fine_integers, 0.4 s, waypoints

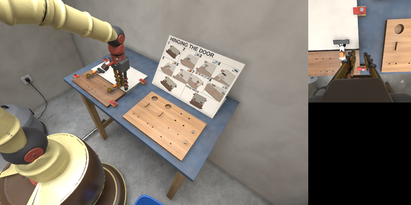R 510 26 65, 0 0 -100, 0 -100 0, 28. Base. Camera 127 -486 642, 52 40 -76, 63 -78 2
50992,2594,6527,-31367,-66,-40,2794,0,0,0

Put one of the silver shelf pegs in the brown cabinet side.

51877,-12656,6634,-31422,-48,-7,2594,-6,1,0
